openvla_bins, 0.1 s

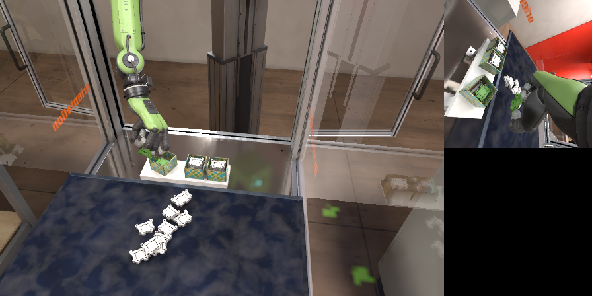R -195 13 834, -32 91 27, 84 40 -37, 18, tips 17 23 107, 17 69 108, 6 44 68, -10 42 60. Camera 758, 0 -75 -67

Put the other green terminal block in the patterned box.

131 128 136 129 128 126 40 128 128 128 128 128 128 128 128 128 128 128 128
